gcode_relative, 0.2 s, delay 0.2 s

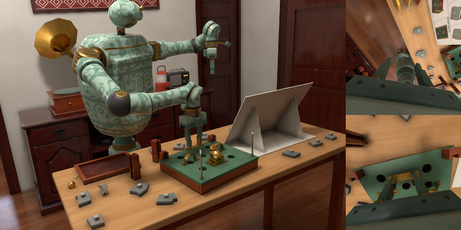R 484 -112 95, 1 0 -100, 40 91 0, 48. L 390 322 323, 0 0 -100, 37 -93 0, 62. Base. Camera 1002 -1122 555, -50 82 -29, 86 50 -6

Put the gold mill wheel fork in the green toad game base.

T1 G91 G1 X0.9 Y-1.0 Z-4.8 A0.0 B0.0 C0.0 S37.7
